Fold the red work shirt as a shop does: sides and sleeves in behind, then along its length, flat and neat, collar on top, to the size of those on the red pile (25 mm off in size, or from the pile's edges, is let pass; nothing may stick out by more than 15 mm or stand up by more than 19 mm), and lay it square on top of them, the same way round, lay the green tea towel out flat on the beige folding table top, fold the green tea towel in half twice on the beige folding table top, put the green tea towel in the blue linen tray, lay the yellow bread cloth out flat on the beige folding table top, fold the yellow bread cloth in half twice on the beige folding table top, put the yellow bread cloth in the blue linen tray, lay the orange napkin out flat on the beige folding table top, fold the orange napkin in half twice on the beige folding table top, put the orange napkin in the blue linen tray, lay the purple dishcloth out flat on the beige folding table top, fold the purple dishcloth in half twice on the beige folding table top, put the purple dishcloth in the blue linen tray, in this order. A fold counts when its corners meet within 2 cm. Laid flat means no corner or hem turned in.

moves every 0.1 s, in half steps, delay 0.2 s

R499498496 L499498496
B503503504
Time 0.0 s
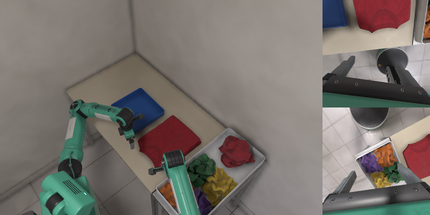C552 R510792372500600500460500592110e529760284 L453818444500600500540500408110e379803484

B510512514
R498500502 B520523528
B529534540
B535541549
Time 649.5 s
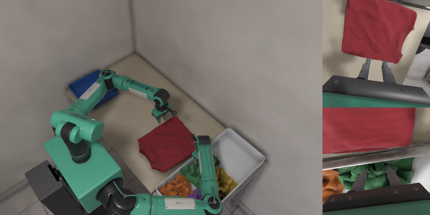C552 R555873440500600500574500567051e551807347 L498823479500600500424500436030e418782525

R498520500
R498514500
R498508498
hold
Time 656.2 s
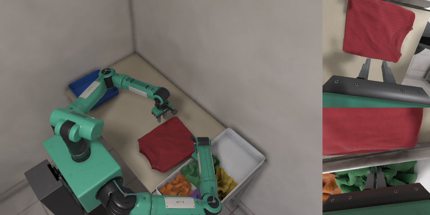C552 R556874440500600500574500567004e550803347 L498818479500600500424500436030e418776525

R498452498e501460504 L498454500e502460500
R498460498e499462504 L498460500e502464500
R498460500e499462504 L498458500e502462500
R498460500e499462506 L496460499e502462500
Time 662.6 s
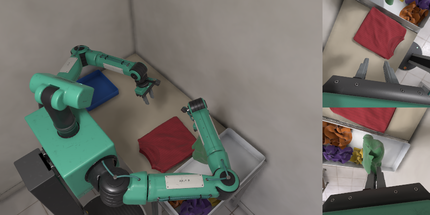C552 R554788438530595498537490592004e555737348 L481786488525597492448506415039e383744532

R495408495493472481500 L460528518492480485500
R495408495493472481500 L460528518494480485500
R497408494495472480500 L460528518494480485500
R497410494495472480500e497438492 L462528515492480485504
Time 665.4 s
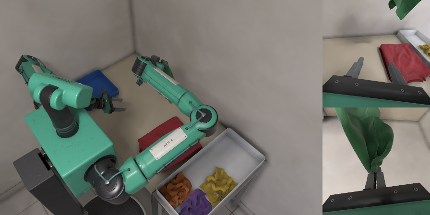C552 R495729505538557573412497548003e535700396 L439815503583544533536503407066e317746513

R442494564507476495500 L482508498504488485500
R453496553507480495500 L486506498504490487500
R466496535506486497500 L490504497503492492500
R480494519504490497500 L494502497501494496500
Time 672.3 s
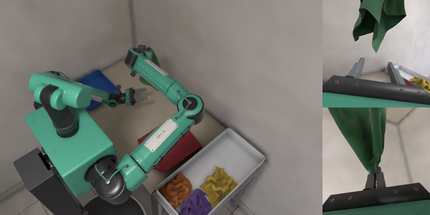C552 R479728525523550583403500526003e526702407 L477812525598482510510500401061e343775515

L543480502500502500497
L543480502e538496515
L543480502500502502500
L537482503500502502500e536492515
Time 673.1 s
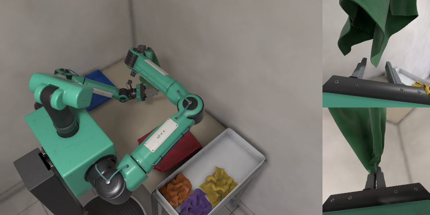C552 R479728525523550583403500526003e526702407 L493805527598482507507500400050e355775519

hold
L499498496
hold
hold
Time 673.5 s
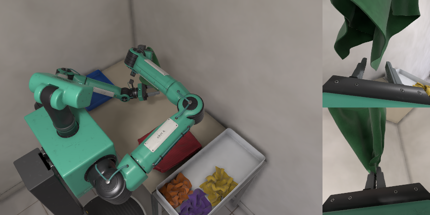C552 R479728525523550583403500526003e526702407 L494805527598482507507500400050e356774520

hold
L499498496500500500460
L499498496500500500460
L499498496500500500460
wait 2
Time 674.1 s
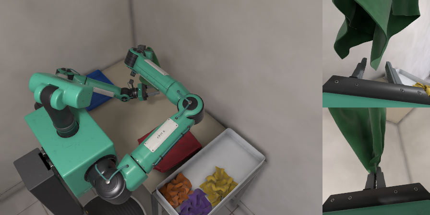C552 R479728525523550583403500526003e526702407 L494805528598482507507500400050e356774520

hold
L499496496500500500469
hold
hold
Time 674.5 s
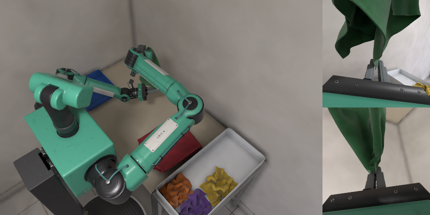C552 R479728525523550583403500526003e526702407 L494805528598482507507500400010e356774520

hold
hold
hold
hold
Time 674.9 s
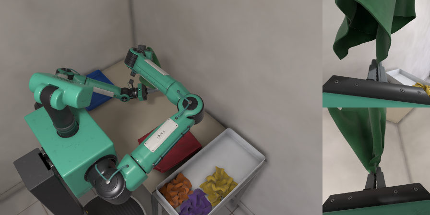C552 R479728525523550583403500526003e526702407 L494805528598482507507500400002e356774520

hold
hold
hold
hold
hold
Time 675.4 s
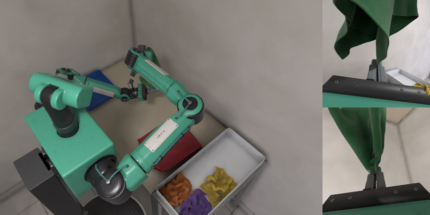C552 R479728525523550583403500526003e526702407 L494805528598482507507500400002e356774520

hold
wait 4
R501498494 L500494498504500501500
R503500490500498500500 L498492500508498503500
R504506483 L494484503517498504500
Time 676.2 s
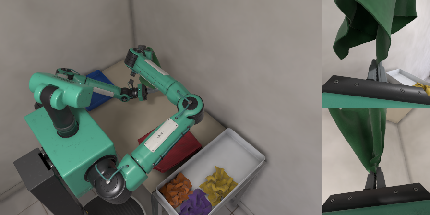C552 R479728525523550583403500526003e526702407 L494805528598482507507500400002e356774520

R505510477500498500500 L493480505525496503500
R506512473500496500500 L493472509531494504500
R508514469 L493470511535494505500
R510514468500496500500 L491468511537494507500
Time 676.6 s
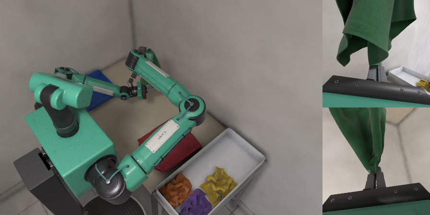C552 R480730522521550584403501524003e529703404 L493802529598484507510514401002e354772520

R510514470500496500500 L491468511537492507500
R510514470500496500500 L491468511537492505500
R508514469500496500500 L491468511537494505500
R508514469500496500500 L491470511537494505500
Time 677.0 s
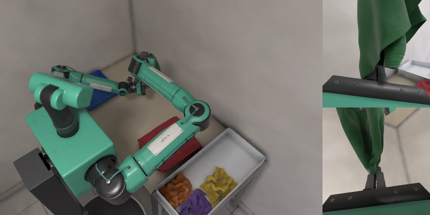C552 R482733517519550584402501522003e533705400 L492797532599486508513536408002e351770521

R508514469500496500500 L489470512537492507500
R510514468500494502500 L489470512537492507500
R510514468 L491466511537494505500
R510516468500496500500 L493468511537494505500
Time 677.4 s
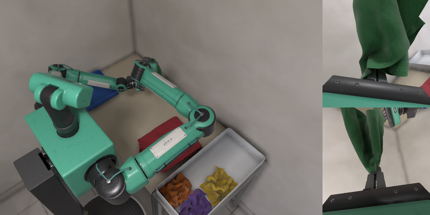C552 R483736511517551585402501519003e537707395 L490791535599488510515560421002e347767521

R510516468500496498500 L492468513537492507500
R508514469500496500500 L491470511537492507500
R508514469500496500500 L491468509537494505500
R510514468500496500500 L491468511537494505500
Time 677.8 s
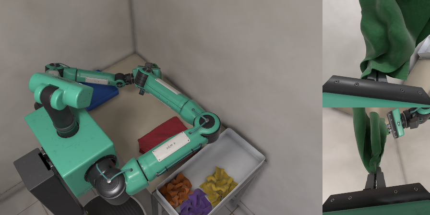C552 R486740504514551585401501515003e542710388 L488784539599490512515581444002e344765520

R510514470500496500500 L491470511537492505500
R510514470500496500500 L491470509537492507500
R508514469500496500500 L491468509537492507500
R508514471500496500500 L491468511535494505500e493508493
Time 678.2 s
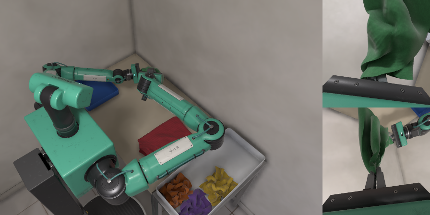C552 R488743499511551585401500513003e545711384 L486779542599491514514593465002e342765520

R506516473500496500500 L491468509537494505500
R505518479500496500500 L489468508537494507500
R502518486502494500500 L489468506538496509500
R499518494 L490468503536498511500
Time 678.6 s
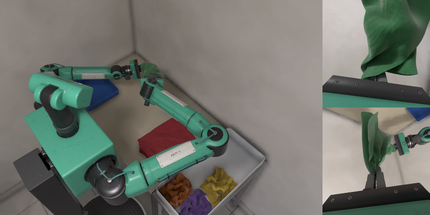C552 R489746494509551586401500510003e547714378 L485773545598491516510599491002e339766518

R496520499500496500500 L490468501536498511500
R493520505500496500500 L488468500536500513500
R495518507502496500500 L488468500536500513500
R495520507502496500500 L488466500536500513500
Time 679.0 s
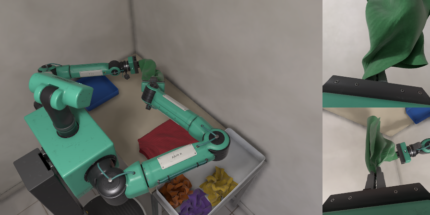C552 R489751493506550586400500507003e548717377 L482767546598495516503598518002e337765518

R493522505502496500500 L490470497536500511500
R493522505502496500500 L490466497536500511500
R493520507500496500500 L490468497536500513500
R493520507500494500500 L488468500536500513500
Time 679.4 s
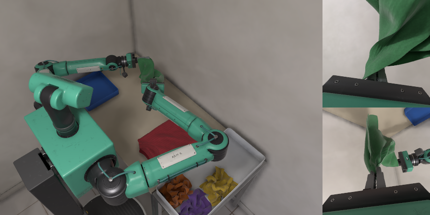C552 R488756495503549587400500504003e548722379 L480760547599500515493589546002e334759519

R491520507 L488468498534500514500
R493522507502496502500 L488468498536500513500
R493520507502496502500 L488468498536500513500
R495522505502496500500 L488468498536500513500
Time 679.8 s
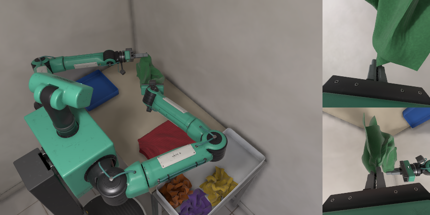C552 R487760498501549587400500501003e547724380 L478754548599505516486575564002e332753520

R495520505502496500500 L489468495536500513500
R493520507502496500500 L490470497536500513500
R491520507500496500500 L488468500536500513500e495464505
R491520507500496500500 L488468498534500514500
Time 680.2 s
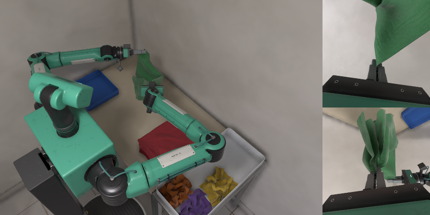C552 R486765500498548588400500498003e547729381 L475748549598510518480555581002e330746521

R493520507502496500500 L488468498536500513500
R495522507502496500500 L488470498536500513500
R495520505502496500500 L490468499536500511500
R495516505502496500500 L490470499532500512500
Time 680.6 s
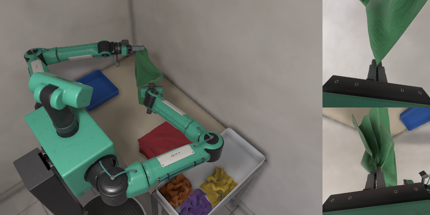C552 R484770502496548588400500495003e546732383 L473742550597514521475530592002e328740521

R495516505500496500500 L492476497528500510500
R496510503 L494484497519500507500
R496504501500498500500 L495488497513500504500
R498500498
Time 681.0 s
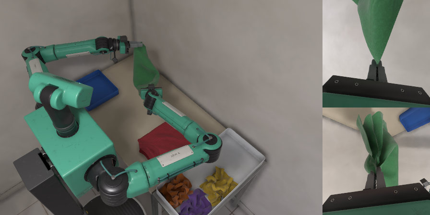C552 R483774504493547588400500492003e545735384 L471737550595517525474506596002e327736521

R499500496
hold
hold
L499498496
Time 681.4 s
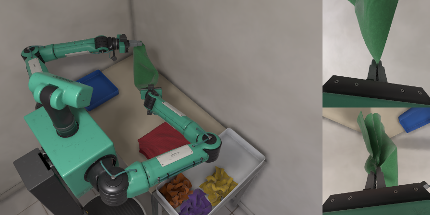C552 R482775505492548588400500491003e545736385 L470735550595518526474500597002e326736521

hold
R499496496500500500505
hold
R499498494502500500522
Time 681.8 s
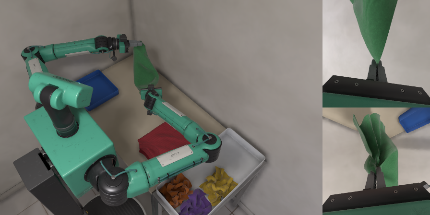C552 R482775505492548588400500491003e545736385 L470736551595517526474500597002e326736521

hold
R501500492500500500540
R501502490500500502534
R500506486501502508519
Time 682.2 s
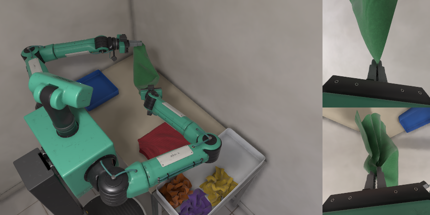C552 R482775504492547588400500491027e545736384 L470736551595517526474500597002e326736521

R502510482505506520500
R501512480506510529507
R503514477507512533500
R501516478507512533506
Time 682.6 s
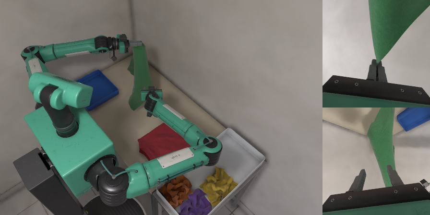C552 R483777502491546588400494493056e546741381 L470736551595517526474500597002e326736521

R501520478507512533500
R499520478507512533507e482594460
R499518478507512535500e470610456
R499518480507512535503e455618454
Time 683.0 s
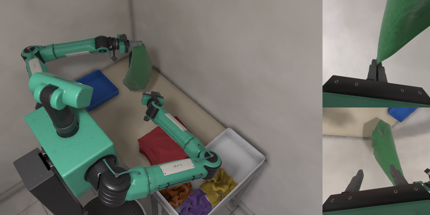C552 R483781498488539592406467502076e544761371 L470736551595517526474500597002e326736521

R502518482507512533500e449610454
R500522486507510533500e448596461
R499522490507508535500e449584465
R499520494505506536500e448572471
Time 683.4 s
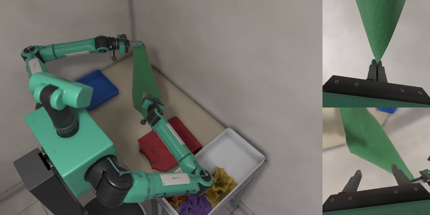C552 R483785495487533594415447507079e537779364 L470735551595517526474500597002e326736521

R497520496505504536500e444566473
R497520496505504536500e442562478
R497522496505504536500e443558480
R497520496505506536500e441554482
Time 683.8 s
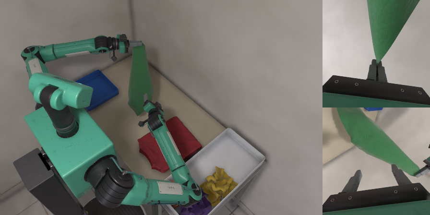C552 R483789494484526595432427508079e526795357 L470736551595517526474500597002e326736521

R496520499505506536500e441548484
R495520497505506538500e446542485
R497520496505504536500
R497522496505504536500
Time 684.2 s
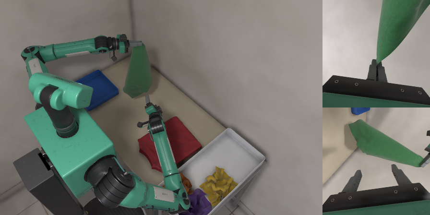C552 R482794494482518597454412508079e514806353 L470736551595517526474500597002e326736521

R500522498505504536500
R497520496505506534500
R497516496504504532500
R495514497504504526500
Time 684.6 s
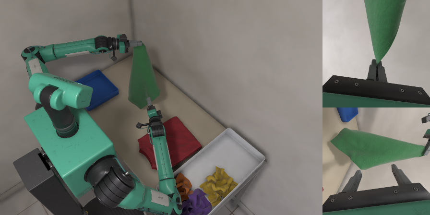C552 R482799494481510598479402506079e507811350 L470736551595517526474500597002e327736521

R500508498504502516500
R497504496501502510500
R501500496
hold
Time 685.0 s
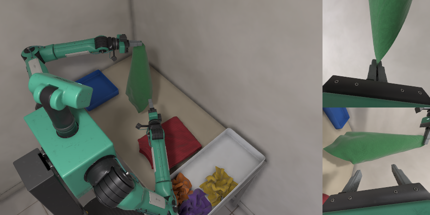C552 R481802494482504598498400504079e502814348 L470736551595517526474500597002e327736521

hold
hold
hold
hold
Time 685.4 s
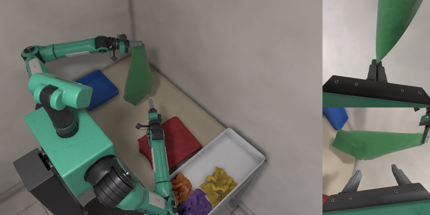C552 R482803494482504598500400504079e501815348 L470736551595517526474500597002e327736521

hold
hold
hold
hold
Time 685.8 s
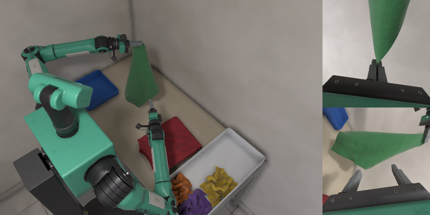C552 R482803494482504598499400504079e501814348 L470736551595517526474500597002e327736521

hold
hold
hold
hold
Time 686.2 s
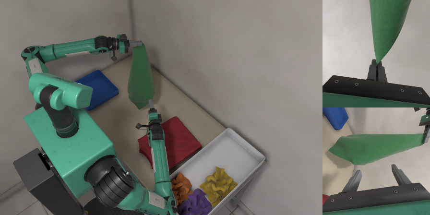C552 R482803494482504598499400504079e501814348 L470736551595517526474500597002e327736521

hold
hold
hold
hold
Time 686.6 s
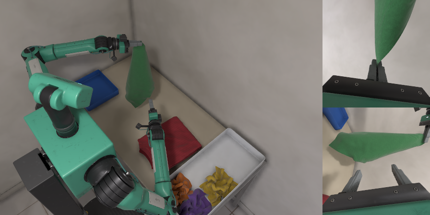C552 R482803494482504598499400504079e501814348 L470736551595517526474500597002e327736521

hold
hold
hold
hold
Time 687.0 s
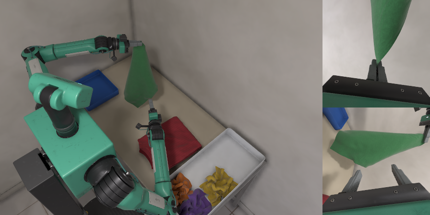C552 R482803494482504598499400504079e501814348 L470736551595517526474500597002e327736521

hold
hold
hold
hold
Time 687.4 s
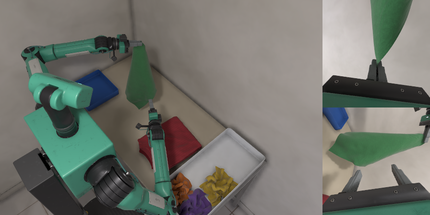C552 R482803494482504598499400504079e501814348 L470736551595517526474500597002e327736521

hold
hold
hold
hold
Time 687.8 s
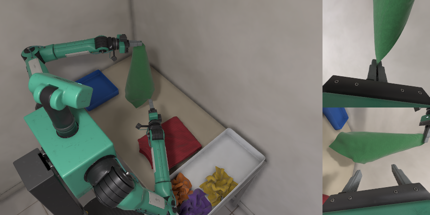C552 R482803494482504598499400504079e501814348 L470736551595517526474500597002e327736521

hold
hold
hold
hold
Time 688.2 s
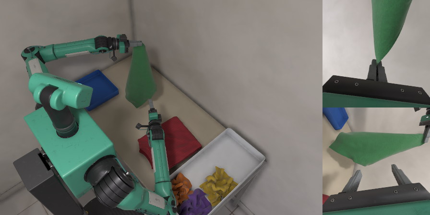C552 R482803494482504598499400504079e501814348 L470736551595517526474500597002e327736521

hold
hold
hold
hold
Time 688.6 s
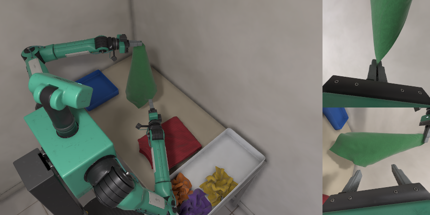C552 R482803494482504598499400504079e501814348 L470736551595517526474500597002e327736521

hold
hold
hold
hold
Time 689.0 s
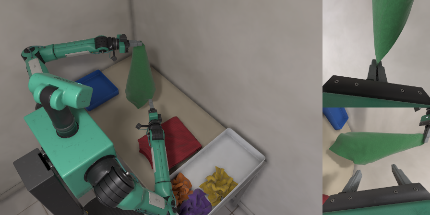C552 R482803494482504598499400504079e501814348 L470736551595517526474500597002e327736521

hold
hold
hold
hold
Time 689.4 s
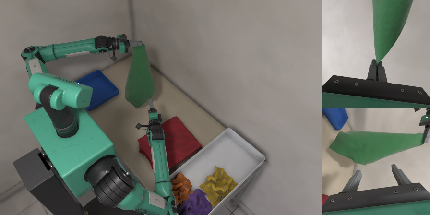C552 R482803494482504598499400504079e501814348 L470736551595517526474500597002e327736521

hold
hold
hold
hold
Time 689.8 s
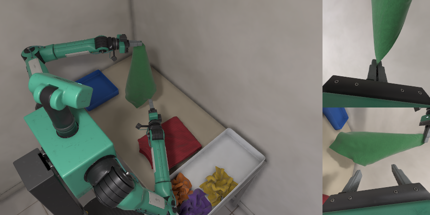C552 R482803494482504598499400504079e501814348 L470736551595517526474500597002e327736521

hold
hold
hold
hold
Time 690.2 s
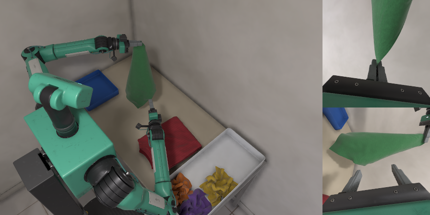C552 R482803494482504598499400504079e501814348 L470736551595517526474500597002e327736521

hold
R497498496500500502500 L497498496502498500500
R494498497499500506500 L496496499500494500500
R490496497498500512500 L492498499500488502500
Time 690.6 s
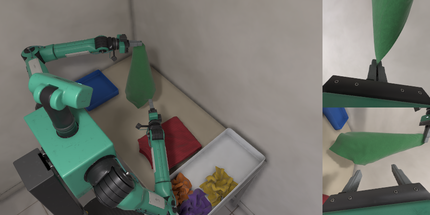C552 R482803494482504598499400504079e501814348 L470736551595517526474500597002e327736521

R485496496496500519500 L488498502500482502500
R481498496495500525500 L484498504500478502500
R479498497494500529500 L483498506498474502500e504506501
R479498497492500529500 L481496507498472502500
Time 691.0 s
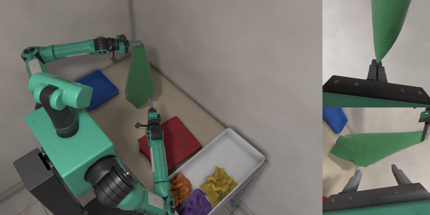C552 R479803494482504598510401506079e497817348 L468736552592518535464500593002e326738521

R477498495492500529500 L481496507498472502500
R477498495494500529500 L483498508498472502500
R477498497494500531500 L483498508498472502500
R477498497494500531500 L481498509498470502500
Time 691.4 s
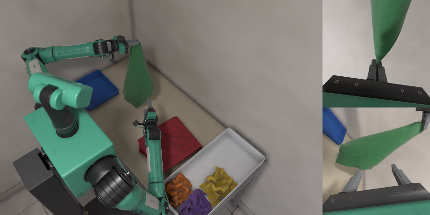C552 R475803494481506598529405511079e491819349 L465736554584520550449501586002e327738521

R479498497494502529500 L481496507500472502500
R477498495492500529500 L481496507500472502500
R477498497492500529500 L481496507498472502500
R477498497492500529500 L481498507498472502500
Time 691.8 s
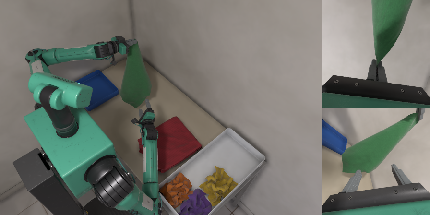C552 R471803494480506598549414515079e482821349 L461736556572522565433501574002e330742522

R478498499494502529503 L480498505498472502500
R480498499495502525500 L482496504498474502500
R482498500495502523496 L486496500498478502500e524490513
R484498500495502521495 L488498500498480502500e510450517
